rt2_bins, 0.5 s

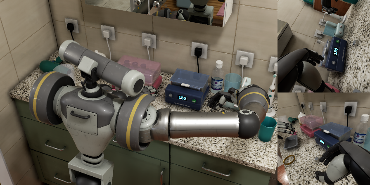R 521 -331 152, -43 56 -70, 84 54 -8, 22, tips 13 22 104, 17 56 105, 3 57 105, -10 57 102, -23 58 92. L 491 -40 127, 60 8 -80, -61 69 -39, 81, tips 13 10 103, 18 -89 104, 3 -90 105, -11 -90 102, -24 -88 86. Camera -728 -602 1229, 70 35 -62, 41 -91 -4

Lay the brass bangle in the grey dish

0 128 128 128 128 128 128 185 128 128 128 128 128 128 128 128 128 128 128 128 128 128 128 100 105 100 193 138 106 0 128 128 128 128 128 128 128 128 128 128 128 128 128 128 128
